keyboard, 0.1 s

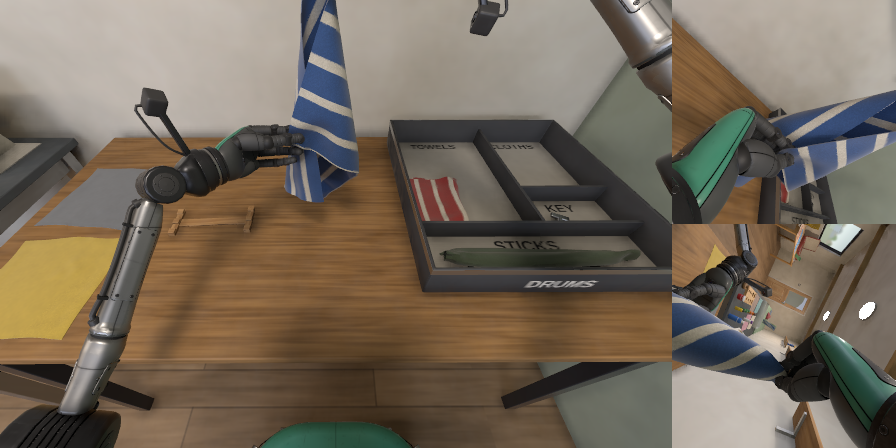R -15 36 465, -67 28 69, -72 -2 -69, 0, tips 14 45 123, 23 52 126, 3 48 125, -13 47 122, -28 49 110. L -71 247 429, 98 0 20, 19 -22 -96, 0, tips 14 -41 125, 23 -51 126, 5 -48 126, -12 -47 121, -28 -49 109. Base. Head 0 43. Camera 535, 0 74 67, 100 0 0

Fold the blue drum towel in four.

R> d4 w1 k1 e2 l1 L> a3 r1 i1
